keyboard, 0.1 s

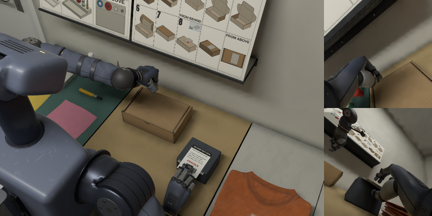R 64 1061 623, 54 21 82, 12 -98 17, 27, tips 15 24 125, 24 66 126, 6 66 126, -10 40 66, -21 39 60. L -48 980 939, 17 97 17, -48 24 -84, 0, tips 7 -45 123, 18 -46 124, 6 -43 74, -10 -41 66, -21 -39 59. Base. Camera 1135, -2 76 65, 100 2 0

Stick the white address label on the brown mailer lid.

R> x4 index 0 -3 0 middle 0 -2 -1 little 0 0 -1
